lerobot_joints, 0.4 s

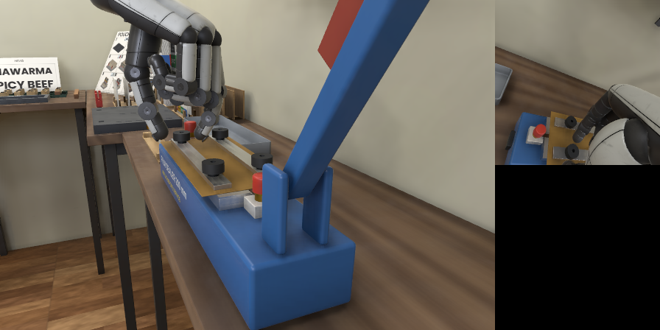R joints -2 -20 115 -36 62 17, 516 -25 102, 0 1 -100, 91 -42 -1, 17, tips 21 40 176, 22 95 178, 9 61 105, -14 57 94, -30 55 84. Torso joints 203. Base. Camera 411 -507 205, 37 88 -31, 92 -39 0
{"j1.pos": -1.6, "j2.pos": -20.1, "j3.pos": 114.8, "j4.pos": -35.8, "j5.pos": 62.1, "j6.pos": 16.8, "grip.pos": 12, "thumb_x.pos": 21.1, "thumb_y.pos": 39.6, "thumb_z.pos": 176.1, "index_x.pos": 21.7, "index_y.pos": 94.6, "index_z.pos": 177.7, "middle_x.pos": 9.3, "middle_y.pos": 61.2, "middle_z.pos": 105.2, "ring_x.pos": -14.3, "ring_y.pos": 57.2, "ring_z.pos": 93.6, "little_x.pos": -30.2, "little_y.pos": 55.4, "little_z.pos": 84.1, "t1.pos": 202.8, "forward.pos": 0.0, "left.pos": 0.0, "turn_left.pos": 0.0}

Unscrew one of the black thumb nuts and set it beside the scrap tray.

{"j1.pos": -12.2, "j2.pos": -10.6, "j3.pos": 106.6, "j4.pos": -63.4, "j5.pos": 90.6, "j6.pos": 53.5, "grip.pos": 12, "thumb_x.pos": 21.2, "thumb_y.pos": 39.5, "thumb_z.pos": 176.1, "index_x.pos": 21.5, "index_y.pos": 94.1, "index_z.pos": 177.6, "middle_x.pos": 9.2, "middle_y.pos": 61.3, "middle_z.pos": 105.5, "ring_x.pos": -14.4, "ring_y.pos": 57.4, "ring_z.pos": 93.4, "little_x.pos": -29.8, "little_y.pos": 55.4, "little_z.pos": 83.8, "t1.pos": 202.8, "forward.pos": 0.1, "left.pos": 0.1, "turn_left.pos": 0.0}
